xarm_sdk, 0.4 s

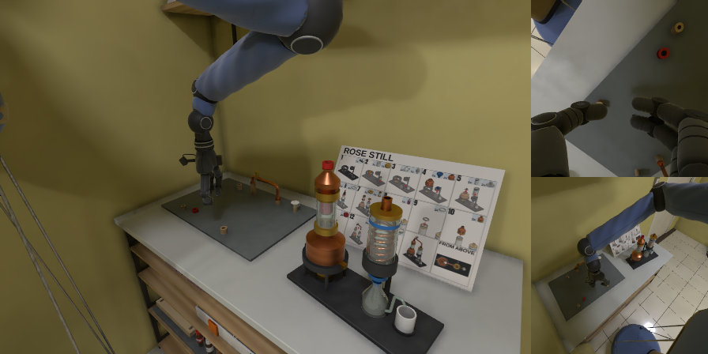R 607 -39 114, 0 0 -100, 78 62 0, 34, tips 0 -29 158, 15 27 160, -15 27 160. Base. Camera 102 -747 535, 68 62 -38, 65 -75 -5
arm.set_servo_cartesian([606.5, -39.4, 113.5, 179.8, 0.1, 128.5])
arm.set_gripper_position(190)
arm.move_thumb(0.0, -29.3, 157.9)
arm.move_index(15.2, 27.1, 159.7)
arm.move_middle(-15.2, 27.3, 159.7)
base.move(0.0, 0.0, 0.0)

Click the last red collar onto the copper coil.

arm.set_servo_cartesian([613.0, 42.0, 88.8, 179.5, 0.3, 126.3])
arm.set_gripper_position(194)
arm.move_thumb(0.0, -29.3, 158.9)
arm.move_index(15.2, 28.1, 160.7)
arm.move_middle(-15.2, 28.2, 159.7)
